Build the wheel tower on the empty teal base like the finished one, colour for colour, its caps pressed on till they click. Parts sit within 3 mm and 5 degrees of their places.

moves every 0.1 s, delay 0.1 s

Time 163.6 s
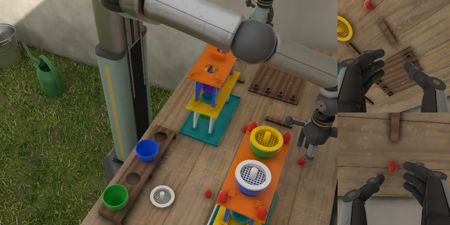C546 R610719416500600503531497595035t500473645i523526646m500526646r477526646e545607408 L590699550499600500588501547036t500528644i523474646m500474646r477474646e585593614

hold
R498499499
hold
hold
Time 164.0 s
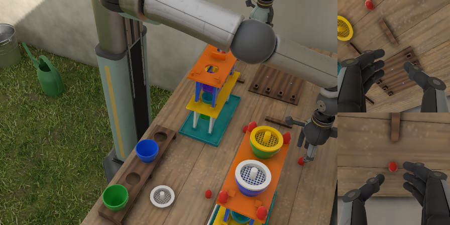C546 R610719416500600503531497595035t500473645i523526646m500526646r477526646e545607408 L590699549499600500588501547036t500528644i523474646m500474646r477474646e585593614

R497502500
R496505501501500500500
R496509501
R498512500
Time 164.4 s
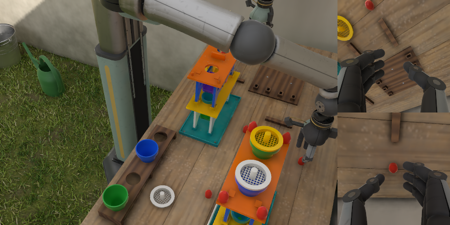C546 R609720416500600503531497595035t500473645i523526646m500526646r477526646e545608408 L590699549499600500588501547036t500528644i523474646m500474646r477474646e585593614

R499516500
R499518500
R498517500
R498511500
